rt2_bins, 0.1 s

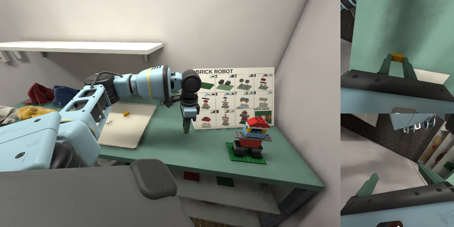R 270 -310 326, 0 0 -100, 0 100 0, 110. L 456 430 65, -2 0 -100, 45 89 -1, 31. Base. Head 60 33. Camera 178 78 428, 41 73 -55, 87 -49 0

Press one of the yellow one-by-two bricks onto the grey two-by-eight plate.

0 128 128 128 128 128 128 0 138 117 143 128 128 123 255 128 128 128 128 128
